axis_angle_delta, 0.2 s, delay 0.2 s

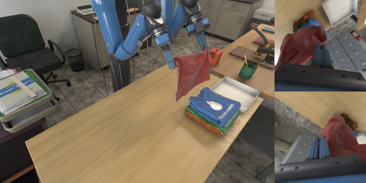R 483 -162 305, 59 0 -81, -57 71 -42, 6. L 484 78 306, 59 0 -81, 57 71 42, 2. Base. Camera 801 -631 650, -56 50 -66, 66 75 0

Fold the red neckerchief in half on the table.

right position: -0.1 0.0 0.0; gripper: 0.2
left position: 0.0 0.0 0.0; rotation: 0.39 -0.92 0.09 0.2; gripper: 0.2
base: 0.0 0.0 0.0
